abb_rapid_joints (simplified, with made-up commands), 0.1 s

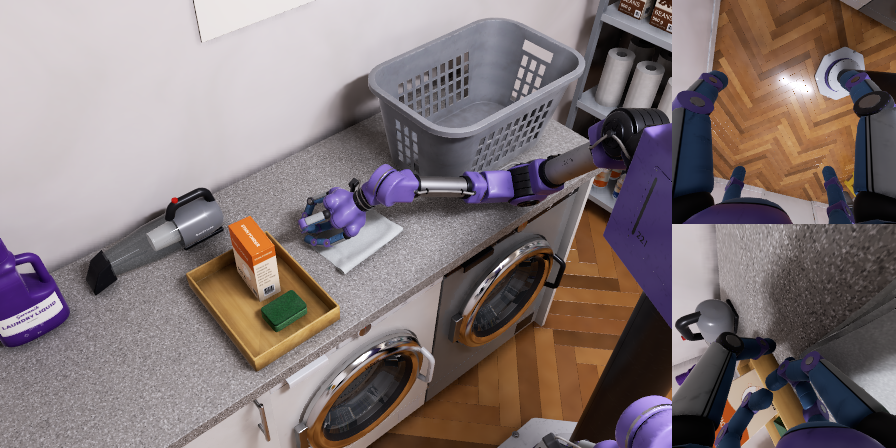R joints 12 33 98 37 -73 -85, 718 -508 33, 73 -21 -65, -16 87 -47, 22, tips 0 -29 179, -19 0 147, 0 12 179, -34 0 132. L joints -4 134 119 -73 78 -90, 444 406 257, 0 0 -100, 0 -100 0, 195, tips 0 110 179, 110 0 179, 0 -110 179, -110 0 179. Camera 886 667 1266, -14 -69 -71, -97 23 -3
T_ROB_R: MoveAbsJ [12.0,33.0,97.5,36.8,-72.9,-85.3], v10, fine, tool0;
T_ROB_R: g_MoveTo 22.3;
T_ROB_R: Set_thumb [0.0,-29.5,178.6];
T_ROB_R: Set_index [-18.7,-0.2,147.0];
T_ROB_R: Set_middle [0.0,12.4,179.2];
T_ROB_R: Set_ring [-34.1,0.1,132.2];
T_ROB_L: MoveAbsJ [-3.9,134.3,119.5,-73.4,78.4,-89.5], v10, fine, tool0;
T_ROB_L: g_MoveTo 195.4;
T_ROB_L: Set_thumb [0.0,109.8,178.8];
T_ROB_L: Set_index [109.9,0.0,178.8];
T_ROB_L: Set_middle [0.0,-109.9,178.8];
T_ROB_L: Set_ring [-109.9,0.0,178.8];

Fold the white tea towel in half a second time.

T_ROB_R: MoveAbsJ [14.3,31.8,96.0,33.8,-73.7,-85.1], v150, fine, tool0;
T_ROB_R: g_MoveTo 22.1;
T_ROB_R: Set_thumb [0.0,-29.3,178.6];
T_ROB_R: Set_index [-18.5,-0.2,147.3];
T_ROB_R: Set_middle [0.0,12.6,179.4];
T_ROB_R: Set_ring [-34.0,0.1,132.7];
T_ROB_L: MoveAbsJ [-3.8,134.3,119.5,-73.4,78.4,-89.6], v10, fine, tool0;
